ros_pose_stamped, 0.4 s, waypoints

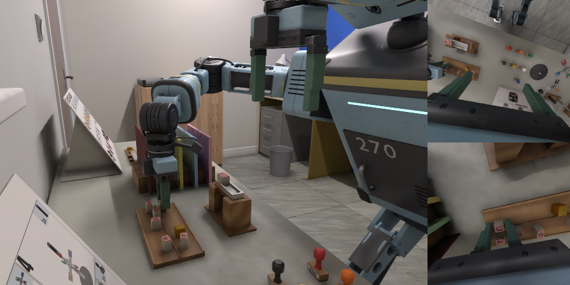R 535 -303 36, 0 0 -100, 9 100 0, 27. L 432 -6 312, 0 0 -100, 0 100 0, 110. Base. Camera 735 349 365, -45 -86 -26, -89 46 -1
right_pose: {position: {x: 0.5347, y: -0.3030, z: 0.0360}, orientation: {x: -0.044, y: -0.999, z: 0.001, w: 0.000}}
right_gripper: {position: 0.0270}
left_pose: {position: {x: 0.4322, y: -0.0063, z: 0.3125}, orientation: {x: 0.000, y: -1.000, z: 0.000, w: 0.000}}
left_gripper: {position: 0.1100}
base: {forward: 0.0000, left: 0.0000, turn_left: 0.000}

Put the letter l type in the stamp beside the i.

right_pose: {position: {x: 0.5349, y: -0.3027, z: 0.0360}, orientation: {x: -0.048, y: -0.999, z: 0.001, w: 0.000}}
right_gripper: {position: 0.0000}
